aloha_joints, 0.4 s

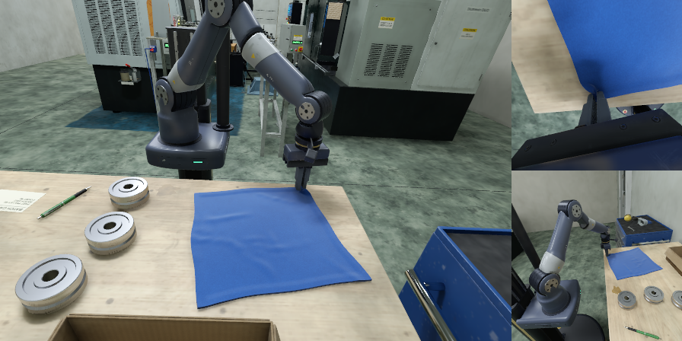R joints -53 48 73 1 59 41, 377 418 916, 0 1 -100, 19 -98 -1, 5. Torso joints 516. Camera 991 264 1322, -86 3 -51, 0 100 6
[-0.917, 0.834, 1.275, 0.009, 1.028, 0.717, 0.05, 0.516]

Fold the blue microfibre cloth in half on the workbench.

[-0.898, 0.731, 1.268, 0.011, 1.140, 0.699, 0.04, 0.516]
